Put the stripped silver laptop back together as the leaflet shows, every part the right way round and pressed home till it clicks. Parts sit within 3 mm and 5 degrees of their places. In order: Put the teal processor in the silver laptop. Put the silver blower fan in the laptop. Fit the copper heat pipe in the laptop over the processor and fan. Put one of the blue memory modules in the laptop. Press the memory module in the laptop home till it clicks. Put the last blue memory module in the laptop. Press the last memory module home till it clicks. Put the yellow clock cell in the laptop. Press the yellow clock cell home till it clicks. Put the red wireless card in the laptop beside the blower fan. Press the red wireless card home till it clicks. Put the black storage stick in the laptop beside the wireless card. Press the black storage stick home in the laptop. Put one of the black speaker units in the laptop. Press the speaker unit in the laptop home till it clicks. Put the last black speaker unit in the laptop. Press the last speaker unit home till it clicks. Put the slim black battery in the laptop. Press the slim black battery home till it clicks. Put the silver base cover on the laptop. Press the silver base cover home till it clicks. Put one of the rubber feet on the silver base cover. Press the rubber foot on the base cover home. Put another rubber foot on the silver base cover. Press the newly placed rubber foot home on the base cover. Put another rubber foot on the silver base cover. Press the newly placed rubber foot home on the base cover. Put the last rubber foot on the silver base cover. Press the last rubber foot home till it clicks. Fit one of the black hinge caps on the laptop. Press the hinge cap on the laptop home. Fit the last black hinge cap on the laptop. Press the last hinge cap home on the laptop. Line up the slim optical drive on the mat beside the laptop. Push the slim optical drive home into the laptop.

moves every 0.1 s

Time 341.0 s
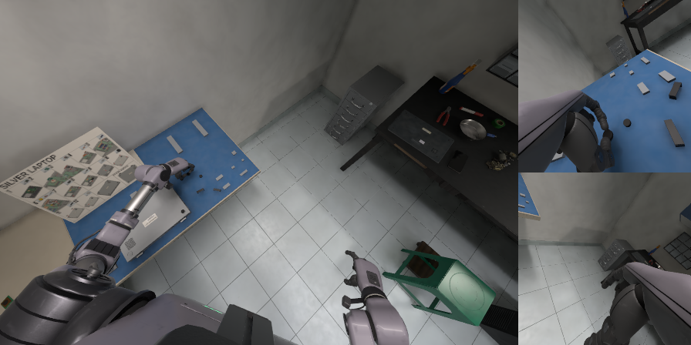C568 R587682227500600500532500595056t515498624i525595626m505544574r489540566l473538560e566618125 L408711331502600501440502420005t515469609i522444610m505455563r488458556l472460551e389634238 E519569

L442501479
L443501480500499500500
L447501481
L452502483
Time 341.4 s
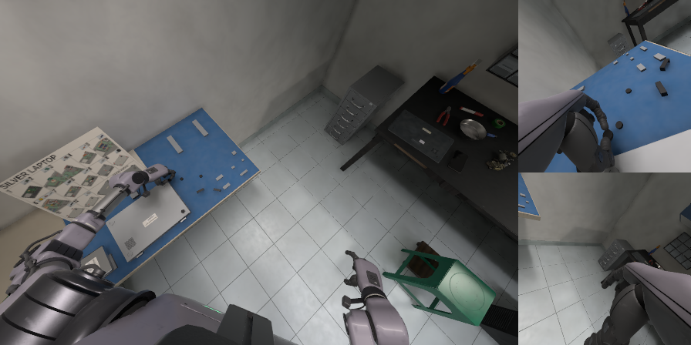C568 R587682227500600500532500595056t515498624i525595626m505544574r489540566l473538560e566618125 L385711323501600502441502419005t515469609i522444610m505455563r488458556l472460551e374619237 E519569

L463507487
L478512491
L491510496
hold
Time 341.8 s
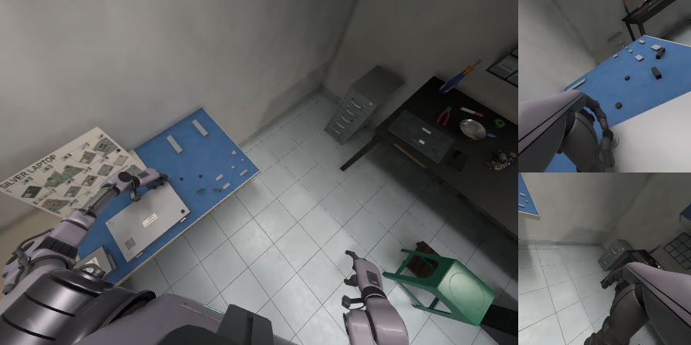C568 R587682227500600500532500595056t515498624i525595626m505544574r489540566l473538560e566618125 L376715320502600502441502419005t515469609i522444610m505455563r488458556l472460551e372617239 E519569

hold
hold
L500506499499500501500
L499511499
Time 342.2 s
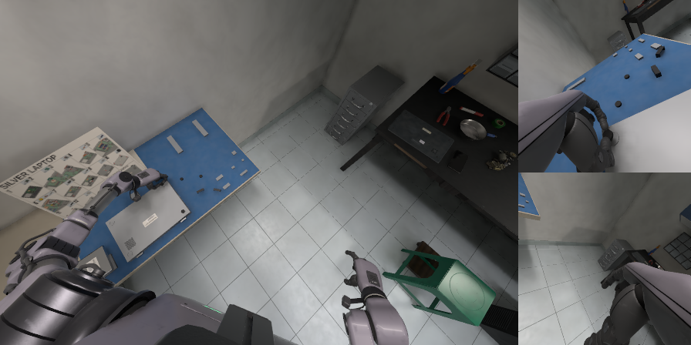C568 R587682227500600500532500595056t515498624i525595626m505544574r489540566l473538560e566618125 L376716320501600501441501419005t515469609i522444610m505455563r488458556l472460551e373618239 E519569

L500512500499499501500
L500508501
L500506500
L500504500
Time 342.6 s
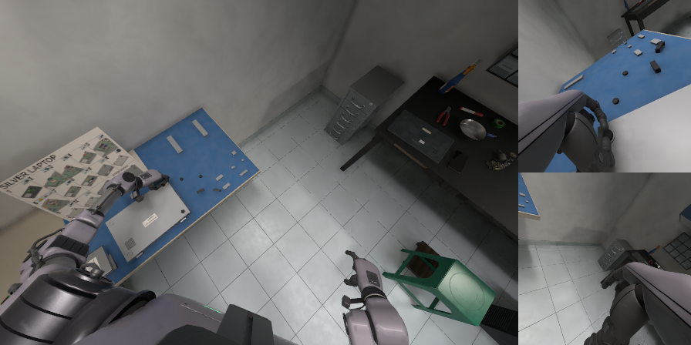C568 R587682227500600500532500595056t515498624i525595626m505544574r489540566l473538560e566619125 L376719320500600500442500419005t515469609i522444610m505455563r488458556l472460551e376621240 E519569

L500504499
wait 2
L499503499t501495499i500503499
Lt500499500i500500501
Lt500501500i500499500
hold
